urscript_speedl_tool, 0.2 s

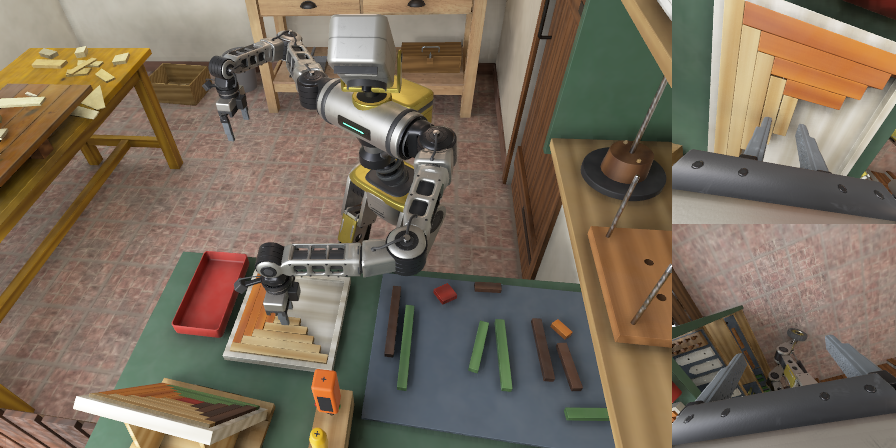R -393 874 1299, 0 100 0, 27 0 96, 110. L -205 985 646, 0 100 0, 13 0 99, 35. Base. Camera 1049, -6 72 69, 100 8 0

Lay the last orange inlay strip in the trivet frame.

speedl(in_tool([0.000, 0.000, 0.000, 0.00, 0.00, 0.00]), a=5) # right
rq_move(0) # right
speedl(in_tool([-0.174, -0.002, -0.016, 0.01, 0.00, -0.62]), a=5) # left
rq_move(174) # left
set_base([0.000, 0.000, 0.00])
